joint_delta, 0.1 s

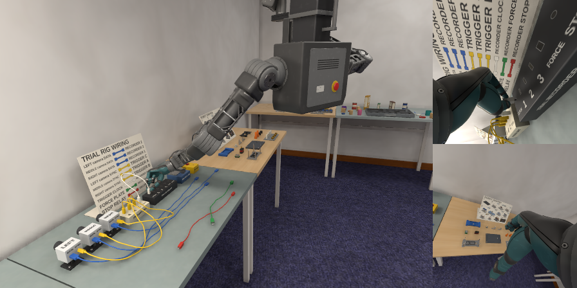R joints 113 89 -75 130 -89 91 -140, 399 -352 622, 0 0 -100, 100 0 0, 96, tips 15 -12 123, 21 106 124, 4 106 125, -13 107 122. L joints 19 38 -39 63 -20 -76 54, 479 574 72, -35 68 -65, -84 -54 -10, 0, tips 15 -38 123, 16 -57 126, 6 -45 63, -11 -43 56. Torso joints 565. Base. Camera -695 1004 681, 77 -56 -30, -60 -80 -4

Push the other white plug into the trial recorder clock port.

R500501500501501501499500 L496496498494498503506501t508463480i510542473m500500500r500500500 B500500500
